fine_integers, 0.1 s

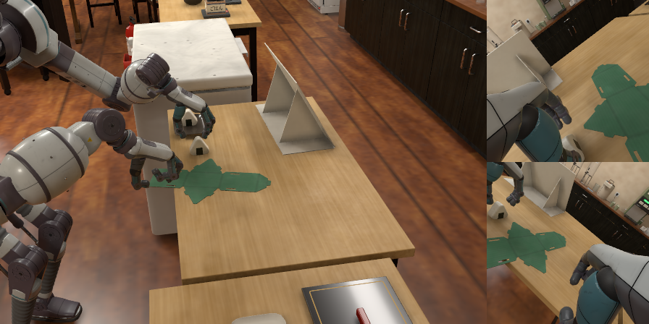R 643 -181 894, 0 0 -100, 86 51 0, 26, tips 24 26 133, 25 91 135, 8 54 93. L 652 194 856, -1 0 -100, -98 -20 1, 52, tips 22 -22 153, 30 -95 155, 6 -95 155. Base. Camera 1062 -1297 1674, -14 84 -52, 99 15 -3
64273,-18095,89405,15504,27311,1,2644,2386,2583,13323,2469,9092,13508,839,5441,9255,65167,19437,85624,24312,-19860,-110,5209,2164,-2230,15345,2970,-9464,15469,599,-9495,15469,0,0,0

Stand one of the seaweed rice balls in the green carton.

64314,-18142,89362,15508,27313,1,2623,2383,2621,13333,2473,9075,13517,841,5442,9267,65399,21048,85623,24988,-18998,-109,7250,2164,-1030,15345,2970,-10564,15469,599,-10595,15469,-12,17,1
